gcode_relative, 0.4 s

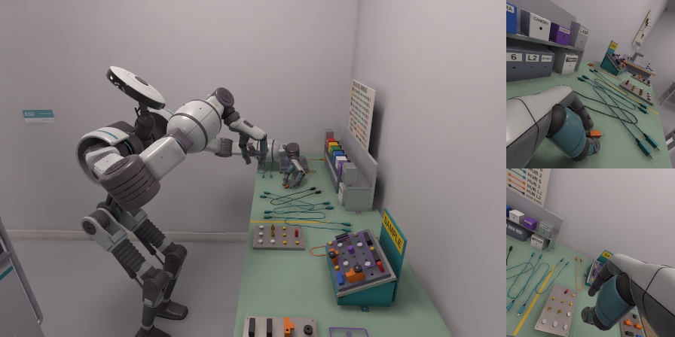R 653 -82 362, 0 0 -100, 100 0 0, 13, tips 22 35 153, 23 81 155, 8 54 93. L 709 421 17, -40 -68 -62, -88 48 3, 12, tips 22 -35 153, 24 -81 155, 9 -54 93. Base. Camera 939 -1102 786, -25 88 -40, 96 26 -4

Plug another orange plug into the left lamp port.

T1 G91 G1 X0.0 Y0.0 Z0.0 A0.0 B0.0 C0.0 S13.1
T2 G91 G1 X-0.5 Y0.4 Z0.8 A0.0 B0.0 C0.0 S4.7
T2 M100 (thumb) 0.0 -4.7 0.1
T2 M100 (index) 0.4 6.3 -0.2
